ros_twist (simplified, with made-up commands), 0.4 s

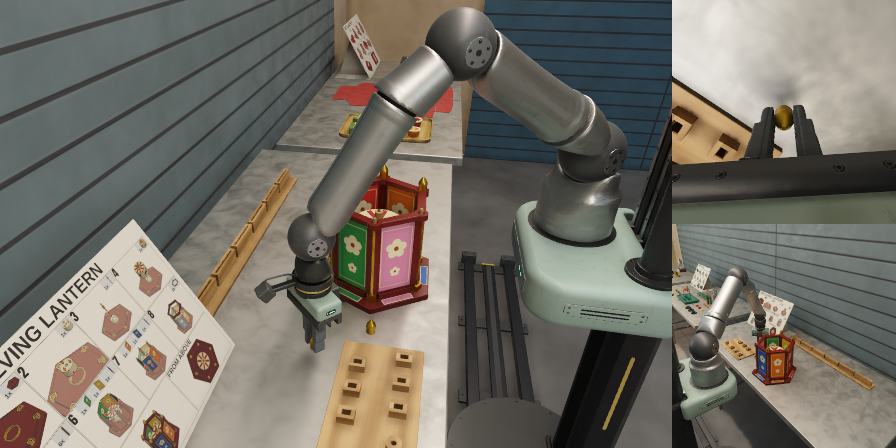R 503 292 856, 0 1 -100, 71 -71 0, 18. Base. Camera 323 952 1514, 18 -84 -52, -98 -20 0

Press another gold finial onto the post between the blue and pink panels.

twist: {linear: {x: 0.000, y: 0.000, z: 0.059}, angular: {x: 0.00, y: 0.00, z: 0.00}}
gripper: {position: 0.000}
cmd_vel: {linear: {x: 0.000, y: 0.000}, angular: {z: 0.000}}
